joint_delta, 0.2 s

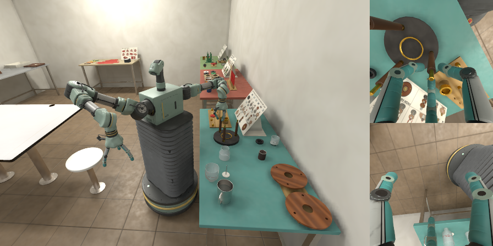R joints 38 133 -48 138 -90 78 81, 172 -471 219, 0 0 -100, 0 100 0, 142, tips 0 -82 147, 71 41 147, -71 41 147. L joints 92 81 -85 137 -123 116 -134, 307 358 157, 0 0 -100, -88 -47 0, 32, tips 0 24 146, 21 -13 147, -21 -12 147. Torso joints 258. Base. Camera 981 -751 867, -61 62 -50, 73 68 -4

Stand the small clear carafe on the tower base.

Rm500500500 L546489526489519567469499t500500500i500500500m500500500 B500500500
